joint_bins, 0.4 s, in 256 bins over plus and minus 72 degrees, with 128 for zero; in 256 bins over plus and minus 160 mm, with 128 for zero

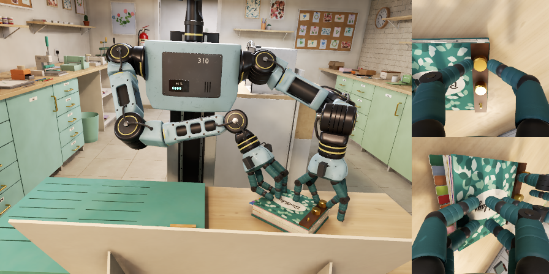R joints 44 -10 -76 87 21 -71 33, 395 248 53, 39 51 -77, 47 61 64, 7, tips 19 -9 129, 19 14 131, -19 14 131, -19 -9 129. L joints 34 61 -34 105 -112 99 75, 450 348 59, 0 0 -100, 69 72 0, 16, tips 18 16 131, 19 -16 132, -19 -56 131, -19 56 131. Torso joints 684. Base. Camera 1062 40 441, -94 2 -33, 0 100 4

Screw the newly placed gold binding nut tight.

128 128 128 128 128 128 128 28 128 128 128 128 128 128 128 128 128 128 128 128 129 134 123 133 132 124 68 1 128 128 128 128 128 128 128 128 128 128 128 128 128 128 128 128
